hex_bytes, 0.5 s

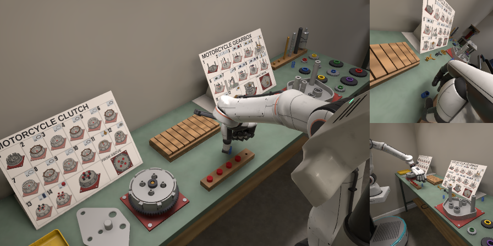R 170 837 907, -1 100 0, 46 1 89, 23, tips 24 35 155, 24 98 156, 9 62 105, -14 57 93, -31 55 85. Base. Camera 1727, -1 63 78, 100 1 0

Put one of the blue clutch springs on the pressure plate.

7F482785B804802821D38800800800800800800800800800800800800800800800800800800
